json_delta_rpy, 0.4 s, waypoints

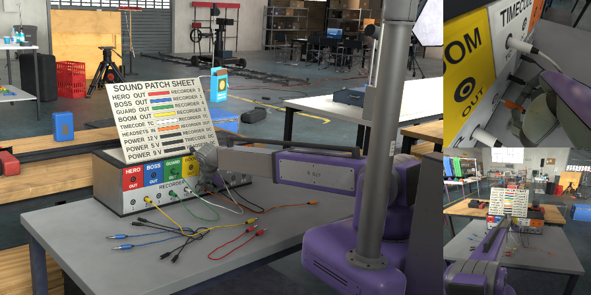R 871 59 45, 41 26 -87, 17 -96 -20, 0, tips 18 36 105, 20 56 103, 7 32 71, -8 29 64, -17 31 57. Base. Camera -682 967 751, 81 -51 -28, -53 -85 4

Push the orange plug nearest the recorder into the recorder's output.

{"arm": {"position": {"x": 4.0, "y": 0.6, "z": -1.4}, "rotation": {"roll": -0.3, "pitch": -0.5, "yaw": 0.3}, "thumb": {"thumb_x": 1.3, "thumb_y": 17.3, "thumb_z": -12.0}, "index": {"index_x": 3.4, "index_y": -15.7, "index_z": -11.7}, "middle": {"middle_x": -0.1, "middle_y": -0.1, "middle_z": 0.1}, "ring": {"ring_x": -0.2, "ring_y": 0.0, "ring_z": -0.8}, "little": {"little_x": 0.4, "little_y": 0.0, "little_z": 0.3}}, "base": {"forward": 0.2, "left": 0.0, "turn_left": 0.0}}
